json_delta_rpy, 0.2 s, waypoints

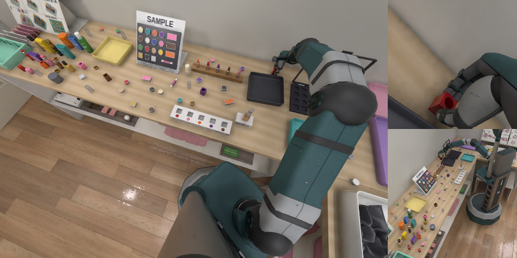R 680 384 31, 3 -5 -100, 82 58 0, 20, tips 14 27 124, 21 62 126, 4 62 125. Base. Head 52 69. Camera -25 217 606, 23 28 -93, 78 -62 0

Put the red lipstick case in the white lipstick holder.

{"arm": {"position": {"x": 0.7, "y": 1.0, "z": 5.8}, "rotation": {"roll": 0.1, "pitch": 0.1, "yaw": 0.1}, "grip": 0.06, "thumb": {"thumb_x": 2.1, "thumb_y": 16.8, "thumb_z": -4.7}, "index": {"index_x": -0.6, "index_y": -12.6, "index_z": -3.9}, "middle": {"middle_x": 0.3, "middle_y": -4.9, "middle_z": -2.2}}}
